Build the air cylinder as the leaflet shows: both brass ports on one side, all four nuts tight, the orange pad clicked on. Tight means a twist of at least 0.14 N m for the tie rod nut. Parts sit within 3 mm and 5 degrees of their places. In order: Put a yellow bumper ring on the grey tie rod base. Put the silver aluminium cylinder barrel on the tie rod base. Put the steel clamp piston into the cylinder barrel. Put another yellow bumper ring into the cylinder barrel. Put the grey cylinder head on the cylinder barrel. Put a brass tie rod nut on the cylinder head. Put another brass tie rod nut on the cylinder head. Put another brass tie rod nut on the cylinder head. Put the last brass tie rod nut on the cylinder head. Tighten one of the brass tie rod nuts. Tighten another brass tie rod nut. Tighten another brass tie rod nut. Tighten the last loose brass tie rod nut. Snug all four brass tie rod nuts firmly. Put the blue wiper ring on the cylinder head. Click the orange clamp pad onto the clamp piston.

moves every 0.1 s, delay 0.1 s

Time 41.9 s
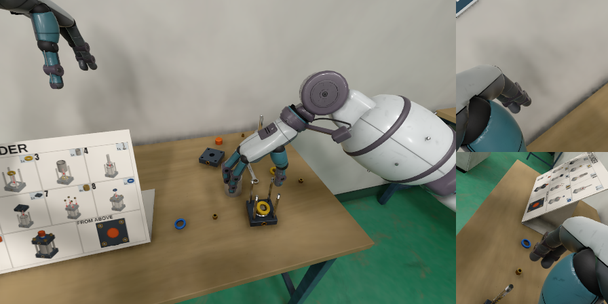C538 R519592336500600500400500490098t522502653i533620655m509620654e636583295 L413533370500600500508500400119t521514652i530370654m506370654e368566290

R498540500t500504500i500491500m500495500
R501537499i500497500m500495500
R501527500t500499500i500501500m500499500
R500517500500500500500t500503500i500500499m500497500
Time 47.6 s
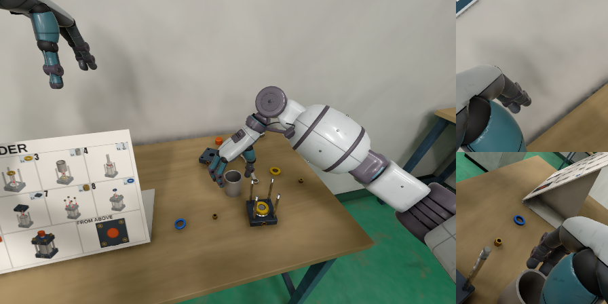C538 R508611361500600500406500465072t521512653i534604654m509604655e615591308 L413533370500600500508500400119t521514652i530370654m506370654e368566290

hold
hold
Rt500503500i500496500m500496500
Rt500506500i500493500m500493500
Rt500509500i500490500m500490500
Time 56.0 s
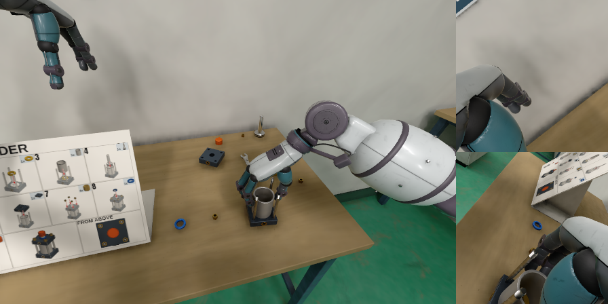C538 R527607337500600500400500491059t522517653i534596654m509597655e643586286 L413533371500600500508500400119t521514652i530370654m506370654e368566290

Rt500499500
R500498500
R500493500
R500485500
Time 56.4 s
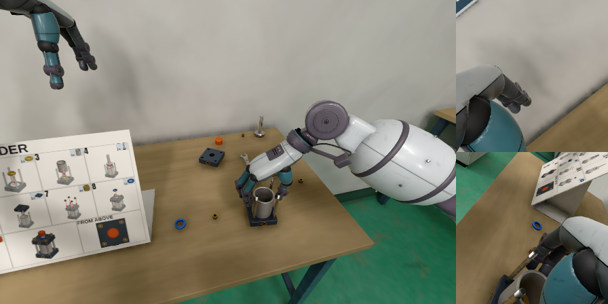C538 R527607337500600500400500491066t521514653i534601654m509601655e643586286 L413533371500600500508500400119t521514652i530370654m506370654e368566290

R500471500
R500458502
R501449508500501500500
R501450515500502500500t500503500i500498500m500498500
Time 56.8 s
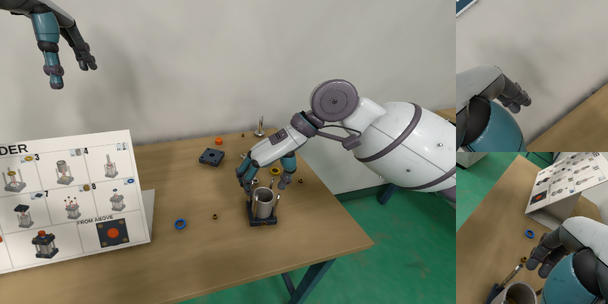C538 R528596337500600500400500491066t521515653i534601654m509601655e642583289 L413533371500600500508500400119t521514652i530370654m506370654e368566290

R503458529500504500500t500506500i500494500m500495500
R505470541500506500500t500509500i500491500m500491500e487484521
R506484550499507500500t500511500i500490500m500490500e486488519
R506494554500507500500t500502500i500499501m500499500e485492517
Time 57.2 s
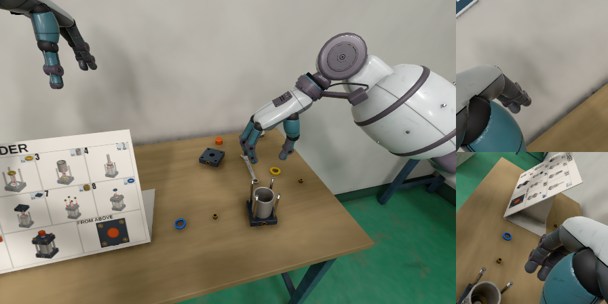C538 R529577350500600500400500497052t522522653i534594654m509594655e637576297 L413533370500600500508500400119t521514652i530370654m506370654e368566290

R507499556501508500500t500507499i499497500m500497499
R507501556501508499500t499500500i500498500m500497500
R507501556501508499500t500499500i500499500m500499500
R506502556501508499500t500505499i500496499m500497499
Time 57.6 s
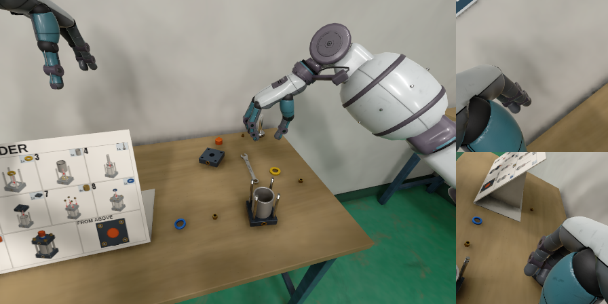C538 R532577373500600499400500508043t521527653i534590655m509590654e630573305 L413533371500600500508500400119t521514652i530370654m506370654e368566290

R506501556501508500500t500501500i500499500m500499500
R507501556502507500500t500502500i500499500e479490518
R507501557502508500500t501507499i500497500m500496500e479487518
R507502556502508499500t500501500i500500501m500499500
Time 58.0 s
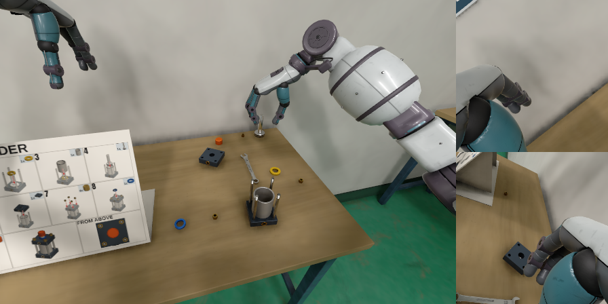C538 R535577396500600499402500518040t521528653i534589654m509589654e621570312 L413533370500600500508500400119t521514652i530370654m506370654e368566290

R507502556502508499500t500498500i500500501
R507501556502508499500i500501500
R507501557501508499500m500501500
R507502556501508499500
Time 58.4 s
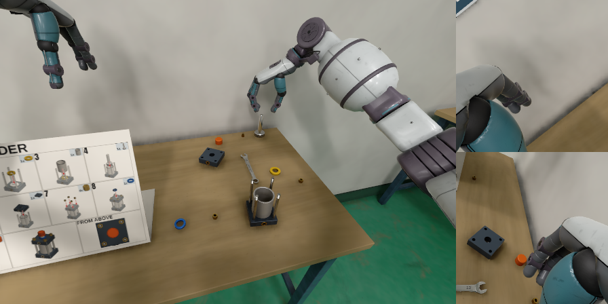C538 R538577419500600499404500529039t521528653i534588655m509588654e610564321 L413533370500600500508500400119t521514652i530370654m506370654e368566290

R506506555502508499500
R506512553502508499500
R505524544502506499500
R504534532502504499500
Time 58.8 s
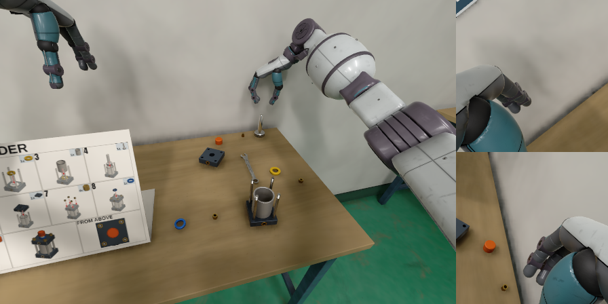C538 R541579440499600498408500539040t521528653i534588655m509588654e593555329 L413533370500600500508500400119t521514652i530370654m506370654e368566290

R503539519502503499500
R502534510e497510499
R501525503
R502515501
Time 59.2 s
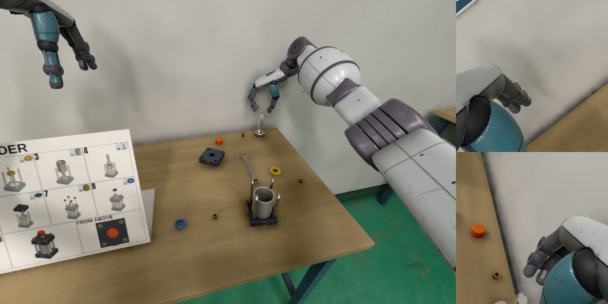C539 R541593447500600499409500542040t521528653i534588655m509588654e583555332 L413533370500600500508500400119t521514652i530370654m506370654e368566290

R500507500
hold
hold
R500500500
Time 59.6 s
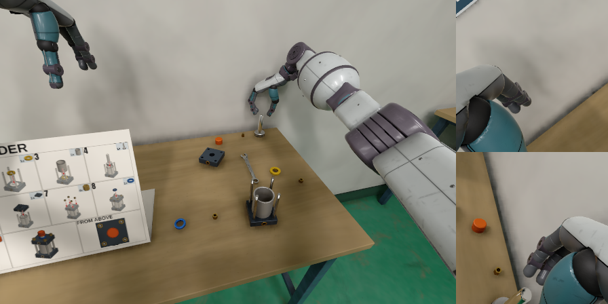C538 R542596448500600500409500542040t521528653i534588655m509588654e584557332 L413533370500600500508500400119t521514652i530370654m506370654e368566290

R500501500t500501500i500498500m500499500
R499507500t500500501i500500501m500500501
R499514499t500504500i500498500m500498500
R499521499t500501500m500499500
R500524500
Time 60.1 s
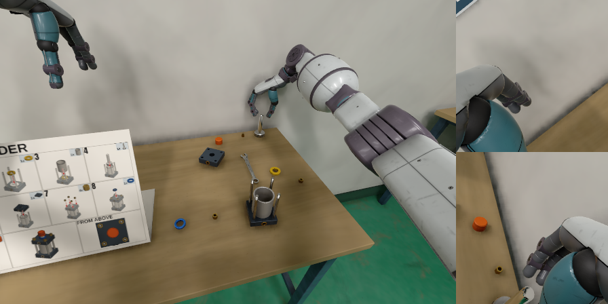C538 R541599447500600500409500542039t521529653i534587655m509588655e584558331 L413533370500600500508500400119t521514652i530370654m506370654e368566290

R500521500t500506499i500496499m500497499
R500514500t500501500i500499500m500499500
R499506500t500501500i500499500m500499500
Rt500505499i500497499m500497499
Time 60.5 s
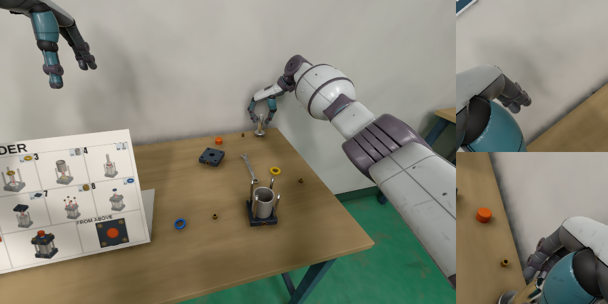C538 R541607447500600500409500542032t522533653i534584654m509585654e584562331 L413533370500600500508500400119t521514652i530370654m506370654e368566290

R500500500t500499500i500499500m500499500
Rt500503500i500499500m500498500
Rt500497501i500502501m500501501
hold
Rt500501500i500498500m500498500
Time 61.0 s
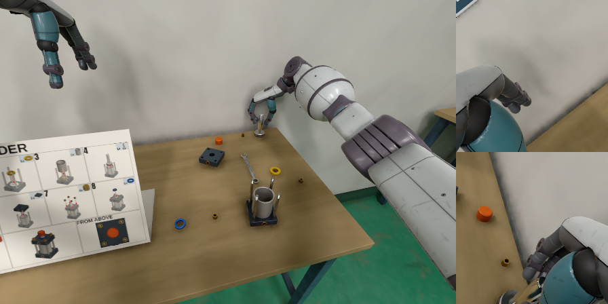C538 R541607447500600500409500542031t522533653i534584655m509584654e584563331 L413533370500600500508500400119t521514652i530370654m506370654e368566290

Rt500505500i500495500m500495500
Ri500495500
Rt500504500i500495500m500495500
Rt500503500i500495500m500495500
Rt500503500i500495500m500495500
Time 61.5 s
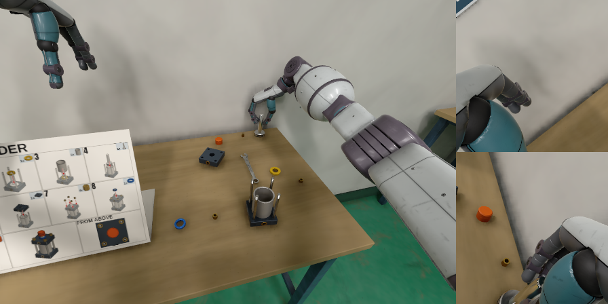C538 R541607447500600500409500542021t522537653i534578655m509579654e584563331 L413533370500600500508500400119t521514652i530370654m506370654e368566290

Rt500504500i500495500m500495500
Rt500499500i500495500m500495500
Ri500495500m500495500
Ri500500499m500498500
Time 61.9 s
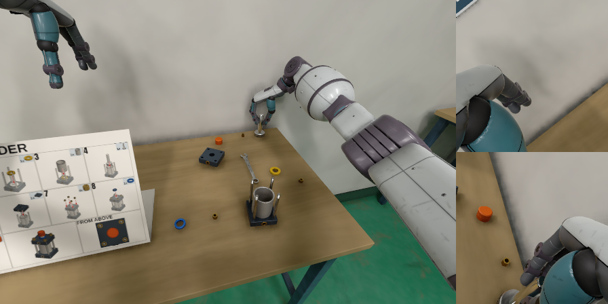C538 R541607447500600500409500542014t522539653i534573655m509573655e584563331 L413533370500600500508500400119t521514652i530370654m506370654e368566290

Rt501511497i499496498m500497498
Rt502522494i498492497m499494496
Rm499493496
Rt501517495
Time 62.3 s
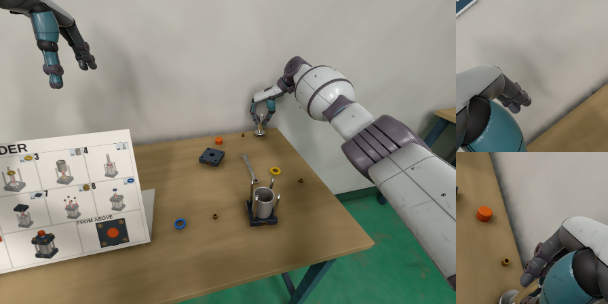C538 R541607447500600500409500542010t522541653i534571654m509571654e584563331 L413533370500600500508500400119t521514652i530370654m506370654e368566290

Ri498491497
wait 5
R500499500
R500496500
R500493500
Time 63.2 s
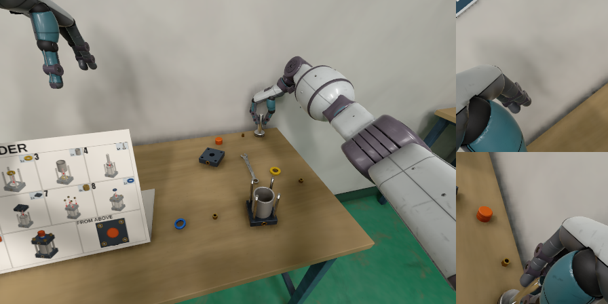C538 R541607447500600500409500542009t522542653i533572655m509571654e584563331 L413533370500600500508500400119t521514652i530370654m506370654e368566290

R500488500t501517495i498490497
R500484499t501520494i498489496m500491496
R500478499t502522492i498488495m499490495
R500479500t502523492i498487495m499489495
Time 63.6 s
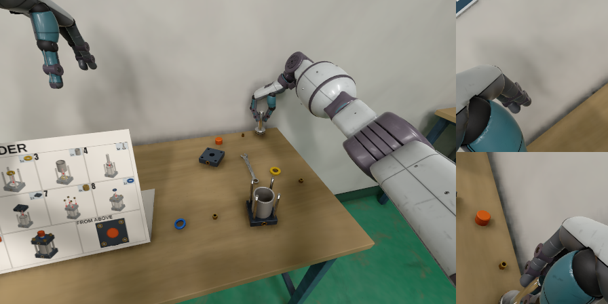C538 R541603447500600500409500542009t522542653i534571655m509571654e584561331 L413533370500600500508500400119t521514652i530370654m506370654e368566290

R499484500
R499492500
hold
hold
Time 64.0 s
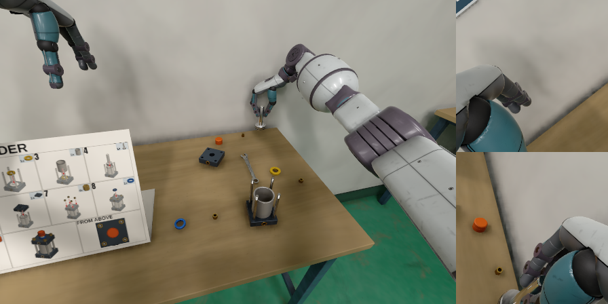C538 R541597447500600500409500542008t522542653i534571654m508571654e584558331 L413533370500600500508500400119t521514652i530370654m506370654e368566290

hold
R500493498
R500488496
R499487487500498500500
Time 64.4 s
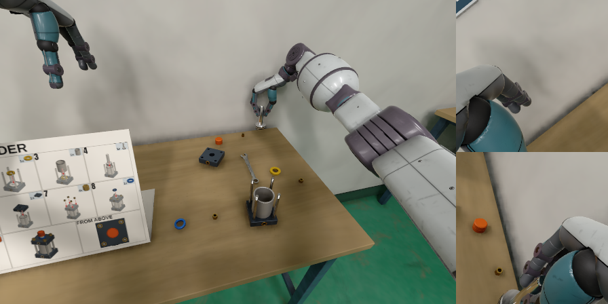C539 R541596447500600500409500542008t522542653i534571654m508571654e584558331 L413533370500600500508500400119t521514652i530370654m506370654e368566290

R497489475500497500500e531513489
R496490461500495500500e543520483
R496488451500493500500e545521480
R495487446499492501500e541520479
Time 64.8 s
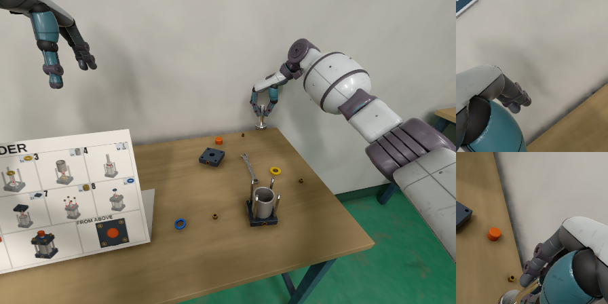C539 R539592435501600500407501537008t522542653i534571654m508571654e596562327 L413533370500600500508500400119t521514652i530370654m506370654e368566290

R494486445499492501500e537516479
R493487445498492501500e533513479
R494487445498492501500e530510481
R494487445498493501500e527508482
